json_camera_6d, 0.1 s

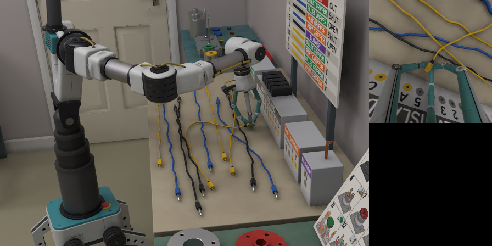R 240 2 1875, 19 87 45, -2 -46 89, 11, tips 0 -15 200, 6 7 198, -7 7 198. Base. Camera 877, -6 -89 -45
{"arm": {"position": [0.240, 0.002, 1.875], "rotation": [-0.982, 0.176, 0.069, -0.020, -0.458, 0.888], "gripper": 0.011, "thumb": [0.000, -0.015, 0.200], "index": [0.006, 0.007, 0.198], "middle": [-0.007, 0.007, 0.198]}, "base": [0.000, 0.000, 0.000]}

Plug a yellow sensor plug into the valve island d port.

{"arm": {"position": [0.243, 0.008, 1.878], "rotation": [-0.982, 0.176, 0.069, -0.020, -0.458, 0.889], "gripper": 0.000, "thumb": [0.000, -0.009, 0.198], "index": [0.005, 0.003, 0.197], "middle": [-0.007, 0.004, 0.197]}, "base": [0.000, 0.000, 0.000]}
